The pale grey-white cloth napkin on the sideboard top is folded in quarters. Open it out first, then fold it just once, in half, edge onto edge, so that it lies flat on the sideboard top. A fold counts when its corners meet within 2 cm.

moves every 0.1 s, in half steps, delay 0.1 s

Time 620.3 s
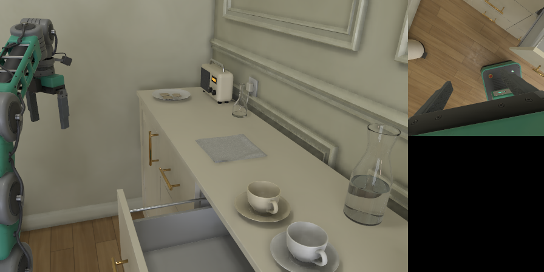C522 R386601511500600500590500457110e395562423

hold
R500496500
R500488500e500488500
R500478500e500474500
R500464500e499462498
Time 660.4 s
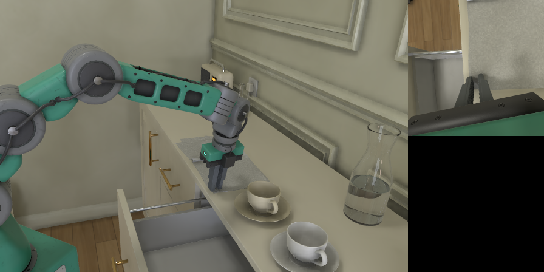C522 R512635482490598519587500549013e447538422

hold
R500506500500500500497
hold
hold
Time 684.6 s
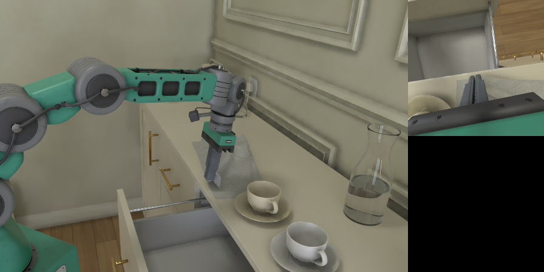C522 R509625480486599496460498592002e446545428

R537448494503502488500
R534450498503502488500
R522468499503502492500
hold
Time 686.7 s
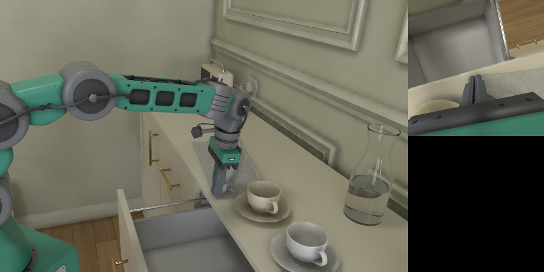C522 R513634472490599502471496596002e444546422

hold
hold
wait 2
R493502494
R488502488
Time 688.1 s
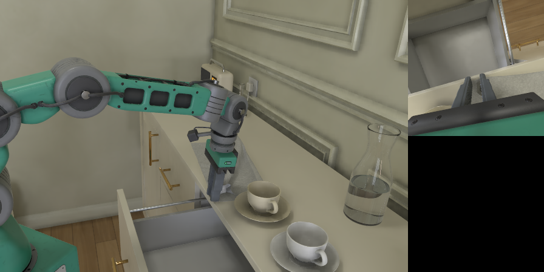C522 R511635469490599502471495596024e441544420

hold
R501478502499514498504
R503458503500530496500
R509452505500538496500
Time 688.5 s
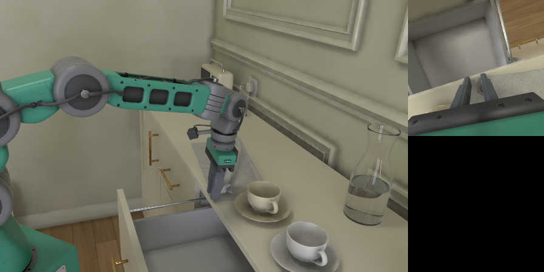C522 R511632469491600502477496597024e441544420

R516464506502538499500
R522474510504540500500
R525482511506540499500
R525488511506540499500
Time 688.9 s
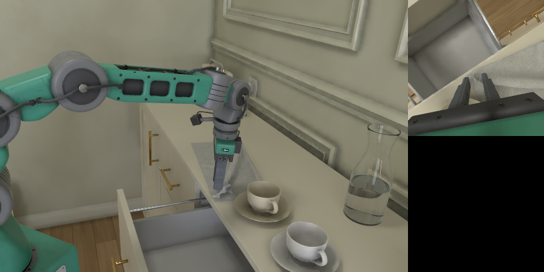C522 R514625471494600506505494600028e441541419

R525496511504538500500
R523498512505538502500
R522498514507538501500
R524500514507538501500
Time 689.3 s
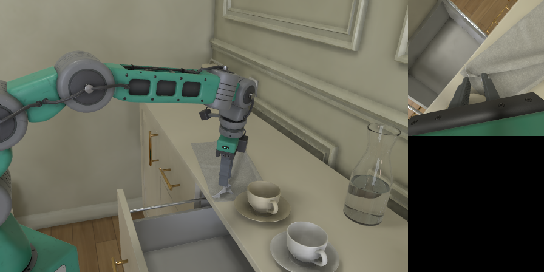C522 R519624473496599511532491594028e444541419

R525500513507538501500
R525500513507540501500
R524500514509538500500
R524498514510538502500
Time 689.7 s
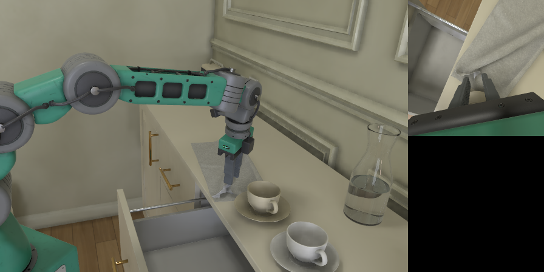C522 R524624476499599517556487581028e447542419

R525498513508538503500
R527500512509538505500
R525500513509538505500
R527498512510538507500
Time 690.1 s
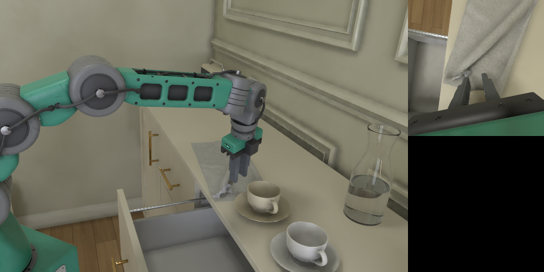C522 R529624478502597523576484562028e449543419

R526498515509536509500
R528500514509536509500
R527504512509536509500
R527506512509536511500
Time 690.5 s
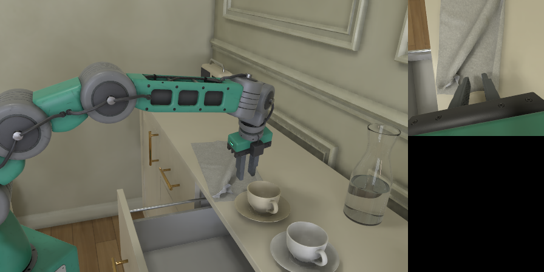C522 R535624481503596528591486539028e454546419

R527510512509538511500
R527514512510536513500
R527514512510536513500
R530518513508536514500
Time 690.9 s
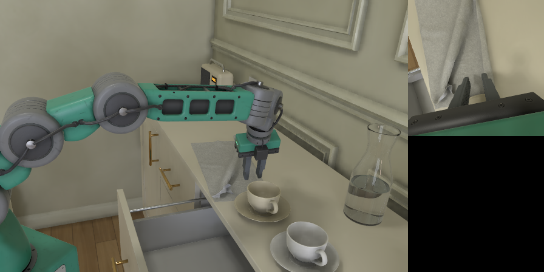C522 R540626483502594533599493514028e460551419

R528518514508534514500
R517512508506522508500
hold
hold
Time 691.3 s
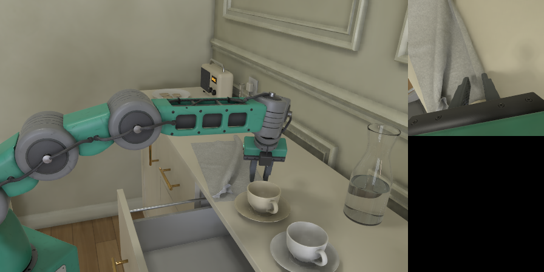C522 R545629485502593537600500495028e466559419

hold
hold
R503516501
R504532505
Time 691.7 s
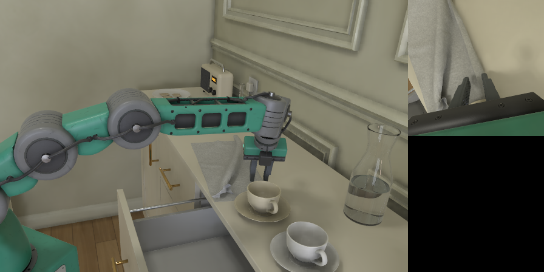C522 R545629485502593537600500495028e466559419

R503534503
R503522501500500500500
R500510500
hold
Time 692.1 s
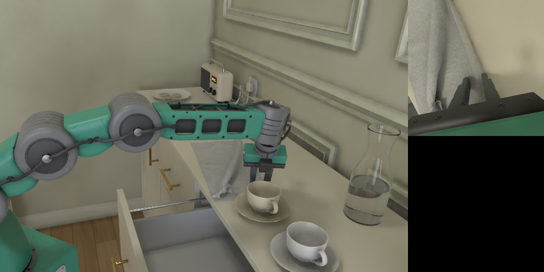C522 R545634486502593537600500495028e466561419

hold
R500502500500500500497
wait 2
R500502500500500500496
hold
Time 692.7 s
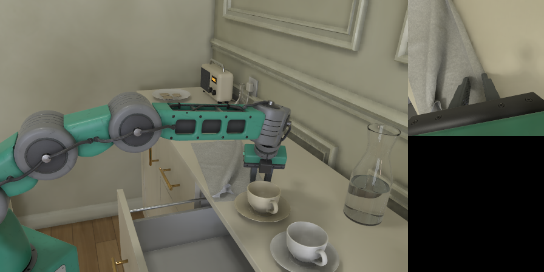C522 R545635486502593537600500495025e466561419

R500502500500500500497
hold
R500502500500500500497
hold
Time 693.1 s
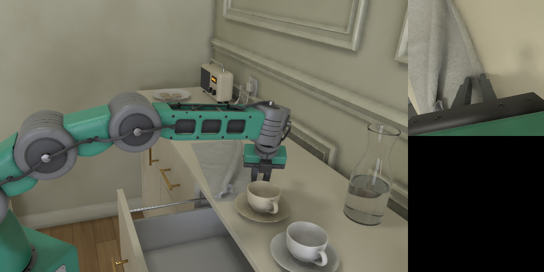C522 R545635486502593537600500495021e466561419

R500502500500500500497
hold
R501502502500500500497
hold
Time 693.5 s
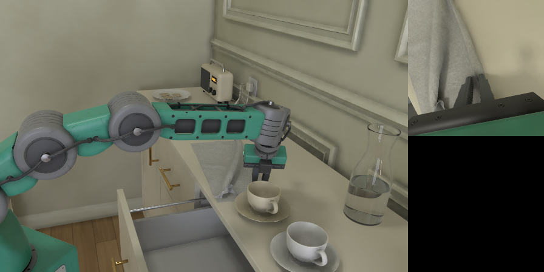C522 R545635486502593537600500495015e466560419

R500502500500500500497
hold
R500502500500500500497
hold
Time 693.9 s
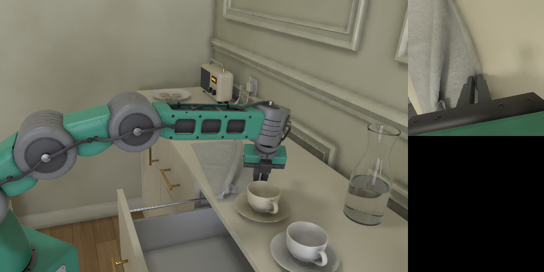C522 R545635486502593538600499495009e466560419

hold
R501500502
R508492503501502493500
R512484503503504488509
R509484500501502488500
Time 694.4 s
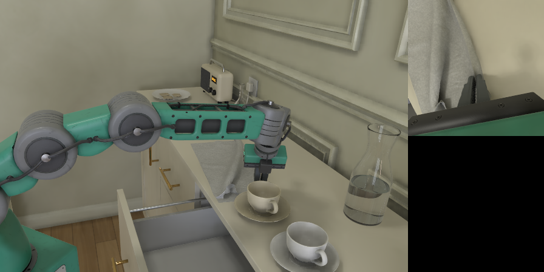C522 R546634486504592538600498495006e465559419

hold
hold
R500500500500500500509
R500498500
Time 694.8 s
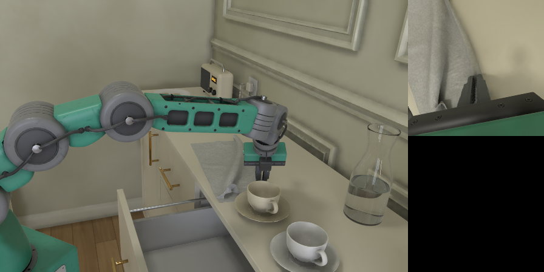C522 R547633486509592538600493494007e462555419

hold
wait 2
R511498504501502493500
R520498506502504486500
R525496506503504481500
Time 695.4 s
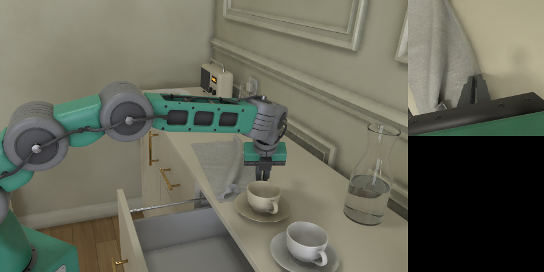C522 R548632486510592539599492493007e462555419

R524496505503504481500
R516496502
R506498499
hold
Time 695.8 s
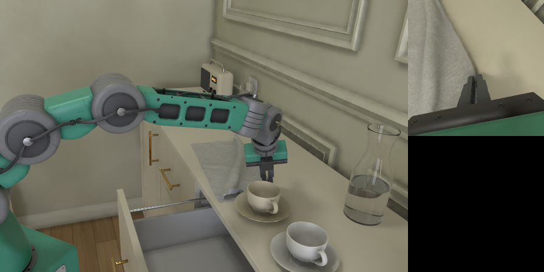C522 R552632487521589540598481491007e458551420

hold
hold
R512500503501502493500
R525500506501502488500
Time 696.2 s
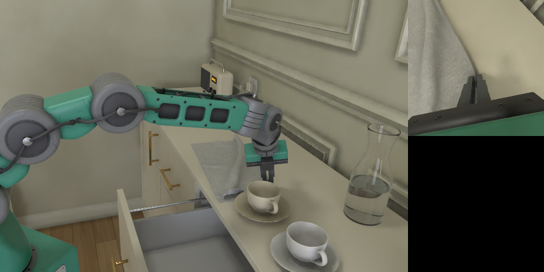C522 R553632487521589540598481490007e458551420

R529504507501502487500
R524506505501502488500
R514506502
hold
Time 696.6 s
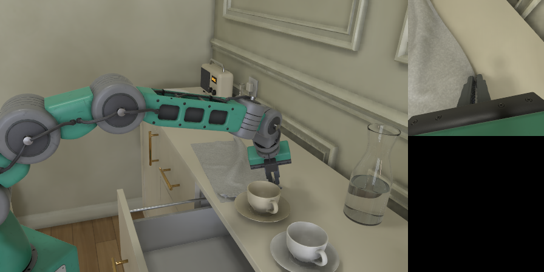C522 R557633488528587540596474489007e458552421

hold
hold
R500500500500500500515
R500500500
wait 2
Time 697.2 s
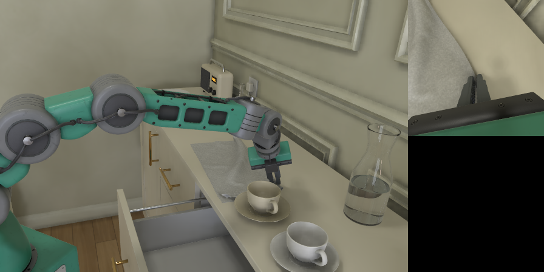C522 R558633488530587540596473489007e458552421

hold
hold
R499496498500500500508
R490476491498498501500
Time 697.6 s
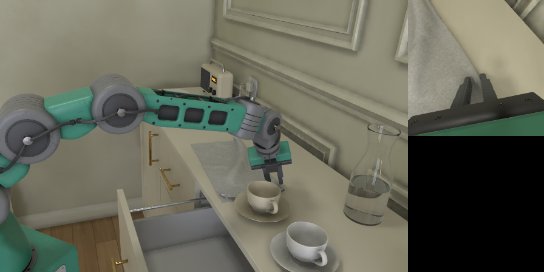C522 R558633488530587540596473489026e458552421

R477458484496496500500
R468454482488486499500
R462470484480478500500
R464482488477472502500
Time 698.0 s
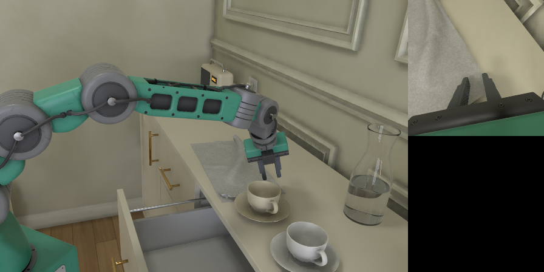C522 R553625485528588538596472496030e455546419

R465486489477470502500
R466492489478470501500
R466496487478468501500
R463498486478468501500
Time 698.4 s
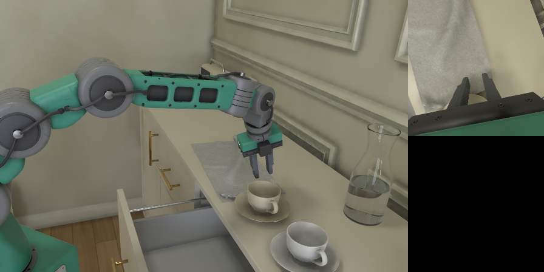C522 R546623483520594528594473521030e452544421

R463500486480468500500
R462502484483468501500
R463502481483466501500
R463502481485466500500
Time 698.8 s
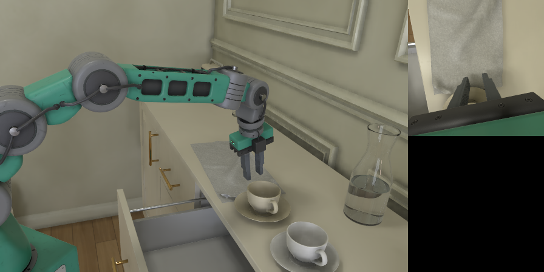C522 R539623480515597520587478545030e449542422

R462500484485466500500
R461500482486466502500
R463500481486466504500
R463502481488466508500
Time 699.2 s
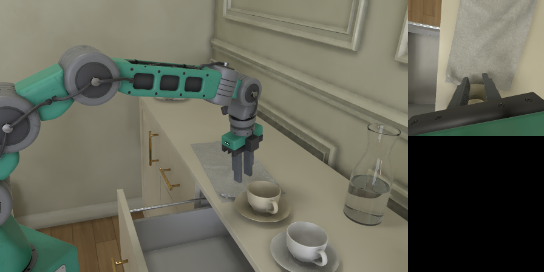C522 R531623476510599513573484567030e446539422

R462502480489464509500
R462504480489464509500
R462506480491466510500
R463514481492468512500
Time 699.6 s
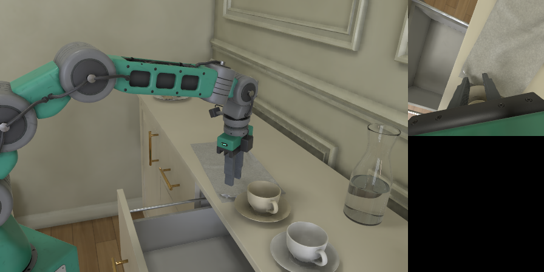C522 R523624472502600507554493584030e444537421

R467520480493470514500
R479516487495480509500
hold
hold
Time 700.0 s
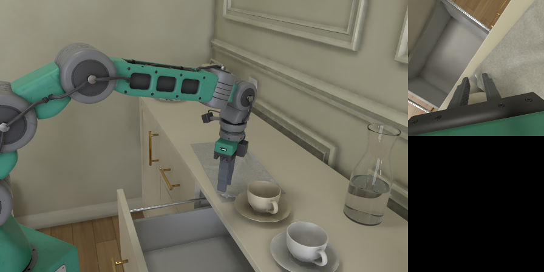C522 R518627469494600503539500592030e444538421

hold
R498500501507512497497
R496498502515526493496
R495496504519532494500
